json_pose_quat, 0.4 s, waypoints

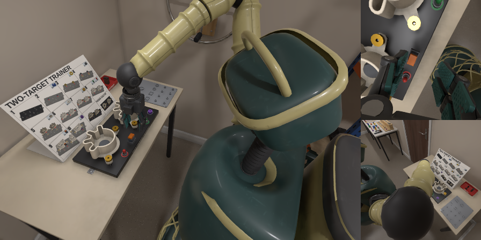R 506 -84 144, 0 0 -100, -95 -33 0, 55. Base. Camera 101 324 737, 31 -64 -70, -85 -51 9
{"arm": {"position": [0.506, -0.084, 0.144], "rotation": [0.001, -0.814, 0.580, 0.000], "gripper": 0.055}, "base": [0.000, 0.000, 0.000]}

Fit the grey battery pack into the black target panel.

{"arm": {"position": [0.471, -0.121, 0.178], "rotation": [-0.001, -0.881, 0.473, 0.001], "gripper": 0.083}}
